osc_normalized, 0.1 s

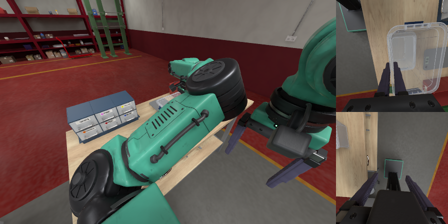R 326 60 372, 0 0 -100, 0 -100 0, 80. L 474 420 244, 0 9 -100, 1 100 9, 9. Camera 107 70 621, 47 62 -63, 80 -61 0

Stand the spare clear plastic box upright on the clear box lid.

[0.000, 0.000, 0.000, 0.000, 0.000, 0.000, -1.00, -0.003, -0.004, 0.001, 0.005, 0.000, 0.012, 1.00]
